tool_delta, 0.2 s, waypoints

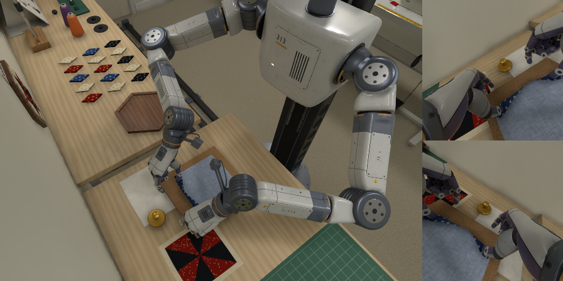R -132 823 420, 15 97 -20, -73 -3 -68, 32, tips 15 14 125, 15 79 125, 6 44 75, -10 41 66, -21 39 59. L -47 823 303, -14 97 20, 87 3 49, 32, tips 15 -14 124, 15 -79 126, 6 -43 74, -10 -40 66, -21 -39 60. Base. Camera 859, 0 81 58, 100 0 0

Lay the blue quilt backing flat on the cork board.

R504505487500500500501t500499499i500500500m500500500r500500499l500500500 L502496486500500500499t500500500i499500500m500500500r500500499l500500500 B500500500
